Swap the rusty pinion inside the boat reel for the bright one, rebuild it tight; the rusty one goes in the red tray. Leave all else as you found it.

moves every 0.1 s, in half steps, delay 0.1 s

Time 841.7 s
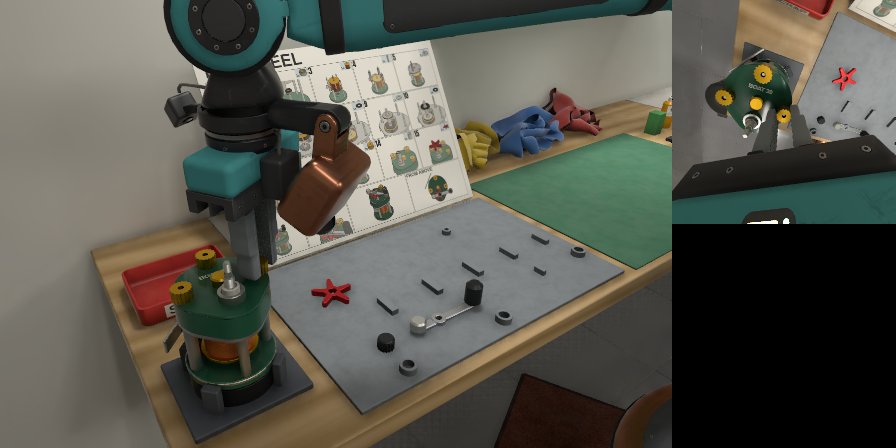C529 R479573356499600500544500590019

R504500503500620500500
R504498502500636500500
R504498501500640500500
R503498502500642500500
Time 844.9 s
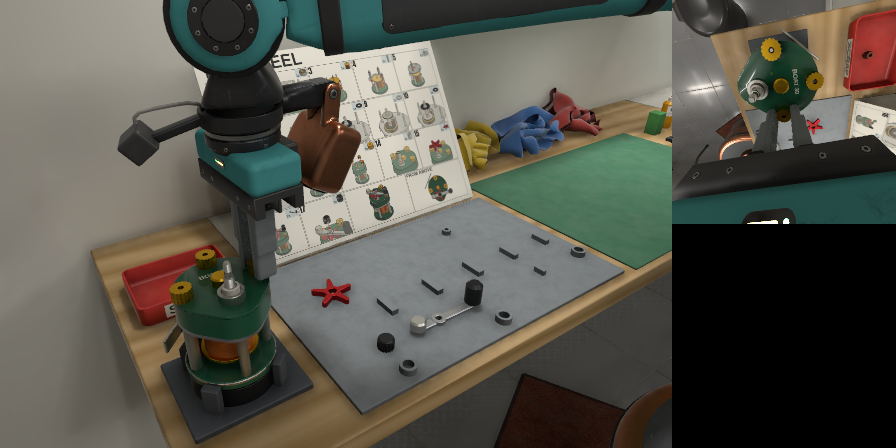C529 R479573356500600500440500580019

hold
hold
R503502502499476502500
R502502501499434502500
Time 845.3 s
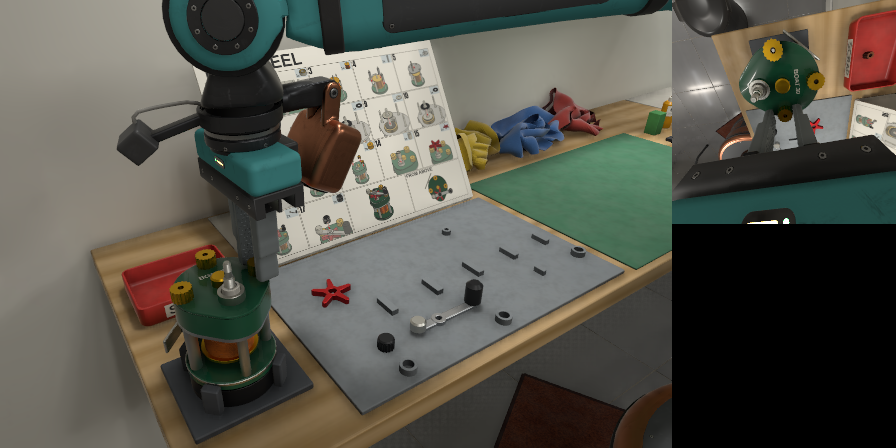C529 R479573356500600500440500580026

R502502501500394500500
R501502501500370500500
R501502502500362500500
R503500501500360500500
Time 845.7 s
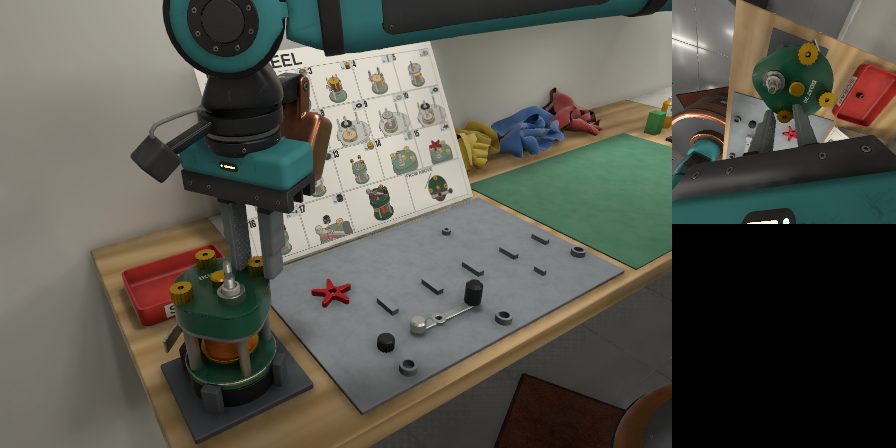C529 R479573355500600500406500535026

R502500501500358500500
R502500502500358500500
R504500503500358500500
R504498501500358500500
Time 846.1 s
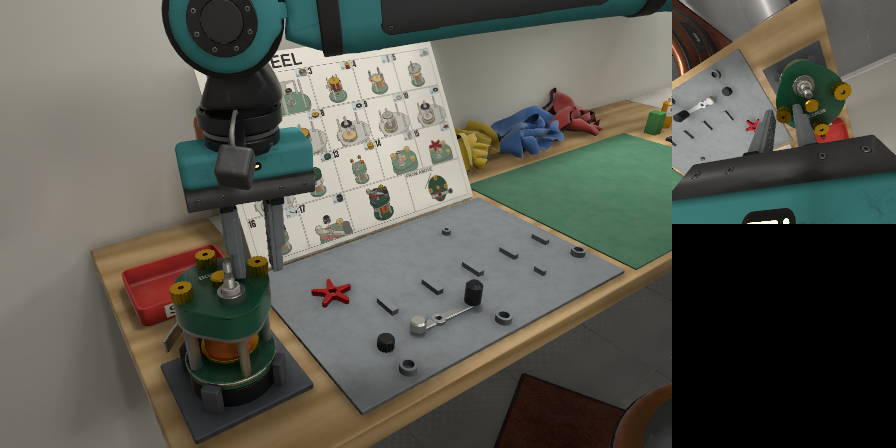C529 R479573355501600500415501448026

R502498501500358500500
R501500501499360501500
R501500502498360501500
R503500501498360501500
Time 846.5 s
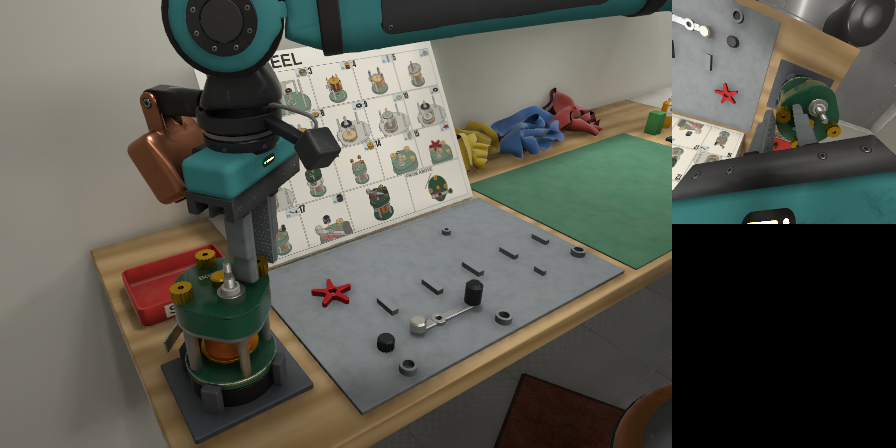C529 R480573356501600500469501405026

R502500500500358500500
R502500500500358500500
R502500502500358500500
R503498503500360500500
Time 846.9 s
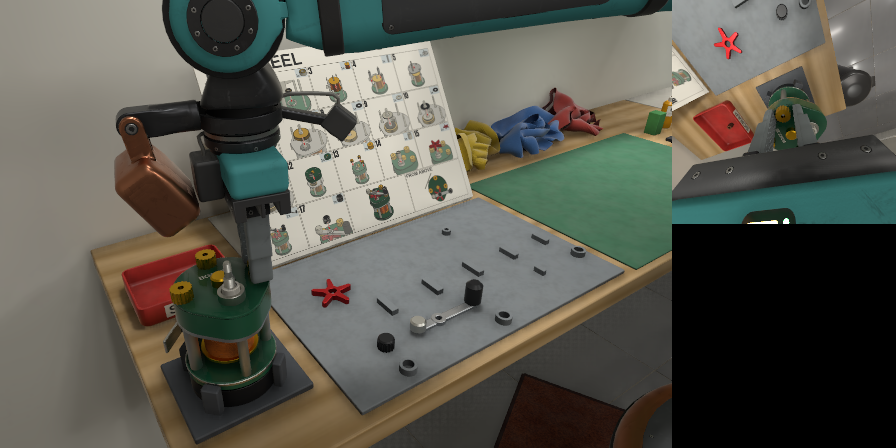C529 R480573356500600501555501417026

R503500502500360500500
R504500501500358500500
R504500499499358498500
R503500501499358498500
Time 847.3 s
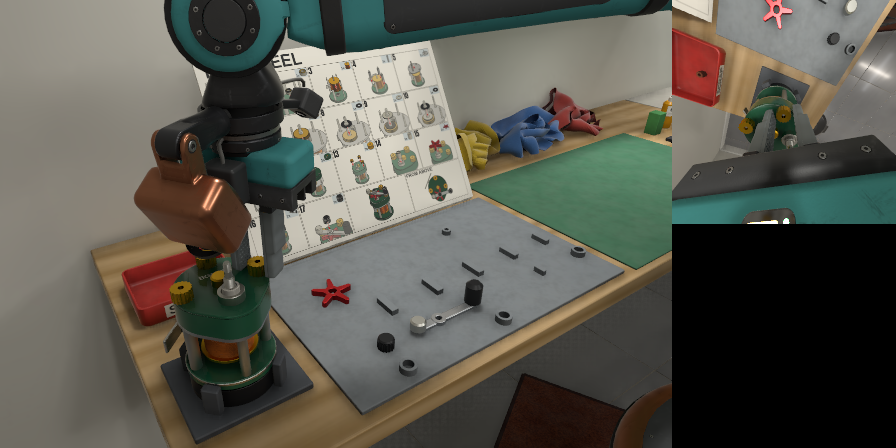C529 R480573356500600501596501472026

R502500502500360498500
R502500502500360500500
R504500501500358500500
R504500502500358500500
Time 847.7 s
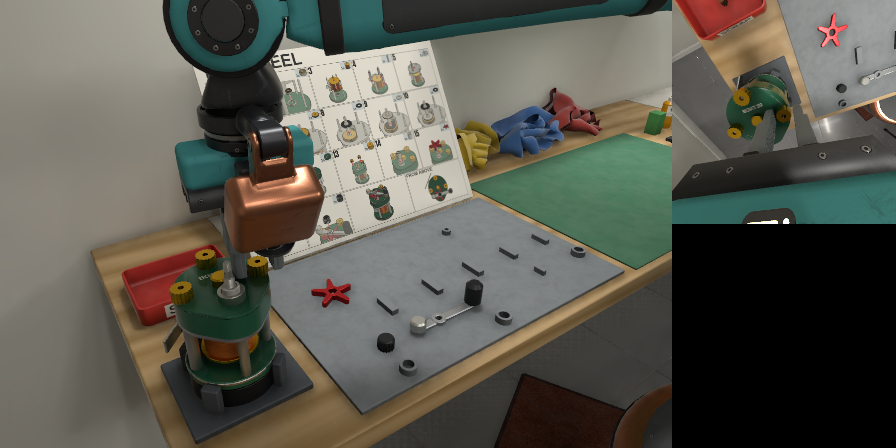C529 R479573356500600501587500549026

R503500500500382500500
R501500501500426500500
hold
hold
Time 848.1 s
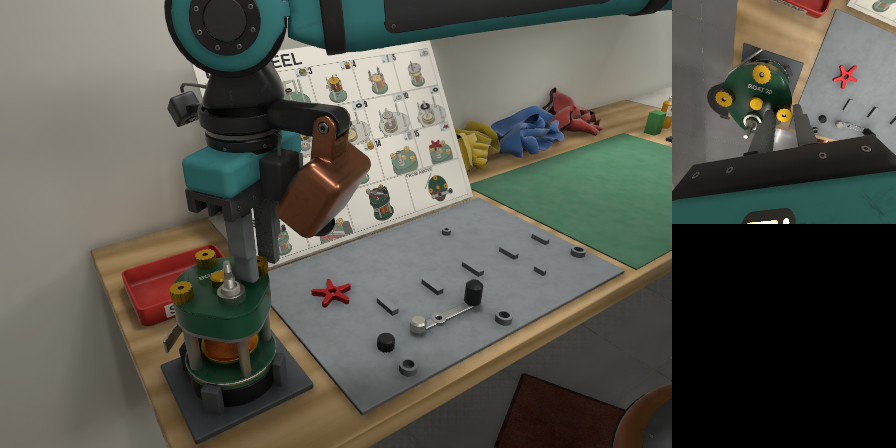C529 R479573356499600500542500591026

R503500501
hold
R503500501500500500474
hold
hold
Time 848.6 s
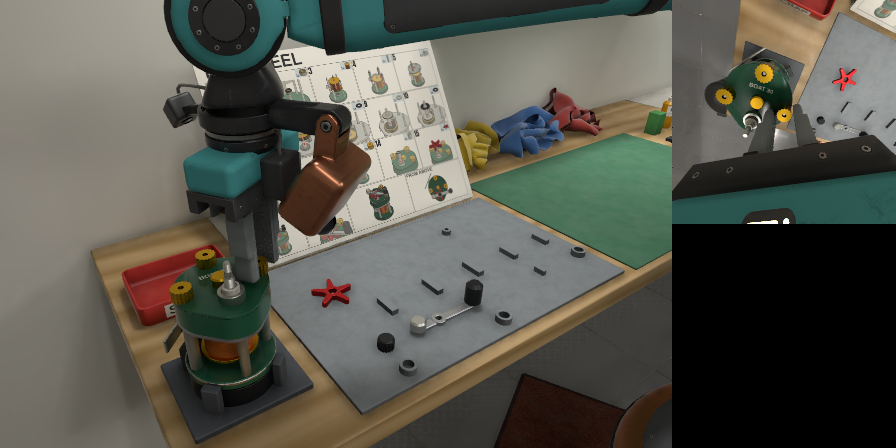C529 R479573356499600500541500591020

hold
R503500501500508500500
R503500501500544500500
R503502501500586500500
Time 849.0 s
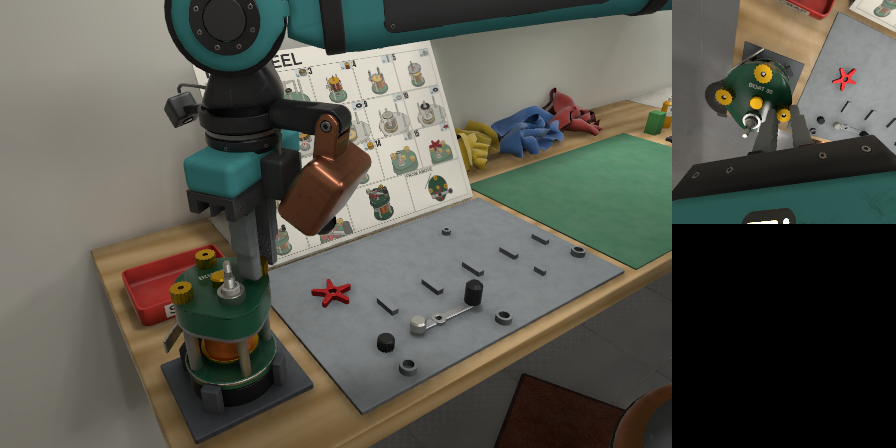C529 R479573356499600500543500590018

R503502501500618500500
R501502502500632500500
R501502501500638500500
R503502502500640500500
